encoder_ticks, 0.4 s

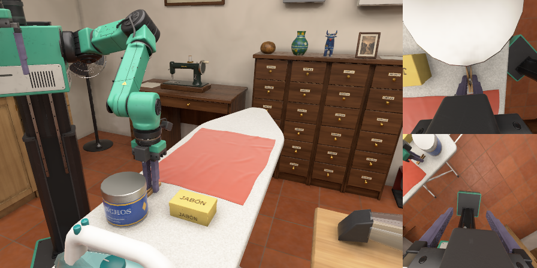R joints 129 25 -85 112 131 -96 91, 330 6 1199, 0 0 -100, 0 -100 0, 80. L joints -66 137 34 90 112 -53 -15, 502 315 894, 0 0 -100, -71 -71 0, 11. Torso joints 810. Camera 1132 210 1309, -86 34 -38, 37 93 0
3512,2331,1086,3324,3537,961,3085,80,1295,3603,2433,3068,3318,1446,1881,11,810

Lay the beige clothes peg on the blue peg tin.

3513,2331,1087,3325,3538,961,3086,80,1361,3581,2433,3101,3327,1397,1882,0,810
